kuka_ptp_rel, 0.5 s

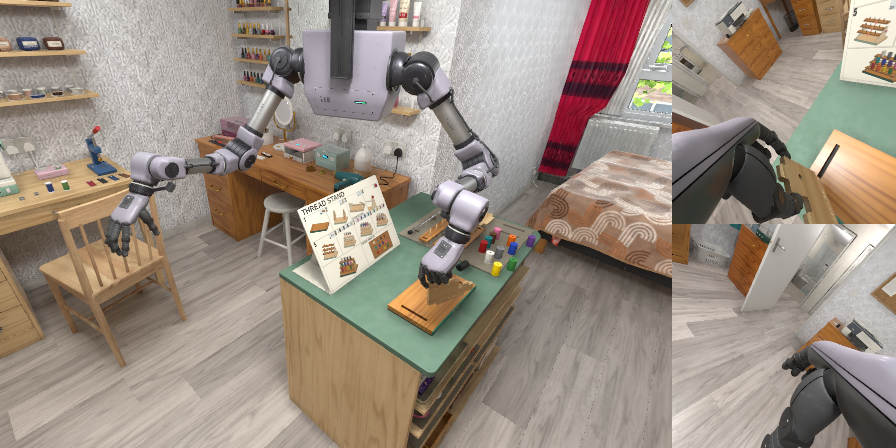R joints 21 22 82 23 -67 -3, 592 -425 960, 0 0 -100, 100 0 0, 96, tips 15 -12 123, 26 105 124, 5 106 125, -16 106 122, -40 102 103. L joints -14 40 115 47 -75 -27, 361 397 915, -17 18 -97, -73 63 25, 27, tips 15 -18 125, 23 -75 126, 5 -45 63, -12 -43 56, -28 -40 51. Torso joints 734. Base. Camera 1154 424 1510, -80 -33 -49, -39 92 2

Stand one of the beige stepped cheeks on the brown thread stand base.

L: PTP_REL {A1 0.40, A2 -3.27, A3 1.60, A4 6.21, A5 -4.61, A6 -19.31}
L: GRIP(11.8)
L: SET_thumb({thumb_x -0.9, thumb_y 5.2, thumb_z 0.4})
L: SET_index({index_x 1.0, index_y -5.5, index_z 1.3})
